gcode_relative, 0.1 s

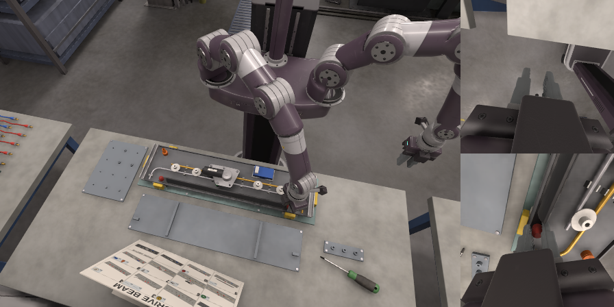R 382 159 56, 0 0 -100, -87 -50 0, 17. L 164 531 161, -1 0 -100, -5 -100 0, 24. Base. Camera 744 38 1015, -48 -14 -87, -23 97 -2

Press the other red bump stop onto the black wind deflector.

T1 G91 G1 X0.1 Y0.3 Z-4.1 A0.0 B0.0 C0.0 S0.0
T2 G91 G1 X-0.3 Y-0.2 Z0.2
